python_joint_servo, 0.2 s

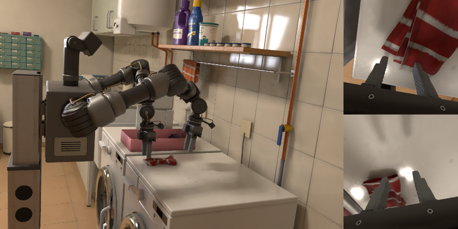R joints 116 -6 -129 65 -66 49 -18, 581 -48 940, -16 0 -99, -3 -100 0, 44. L joints 114 10 -112 122 -60 8 28, 413 60 883, 3 -7 -100, 12 -99 7, 47. Torso joints 636. Base. Camera -46 -1429 1375, 35 92 -18, 94 -34 8
right.servo_j([2.026, -0.112, -2.251, 1.130, -1.146, 0.858, -0.322])
right.gripper.move(0.044)
left.servo_j([1.991, 0.168, -1.952, 2.131, -1.040, 0.144, 0.491])
left.gripper.move(0.047)
torso.move(0.636)
base.move(0.000, 0.000, 0.000)

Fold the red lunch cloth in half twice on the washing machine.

left.servo_j([1.969, 0.180, -1.957, 2.129, -1.030, 0.132, 0.493])
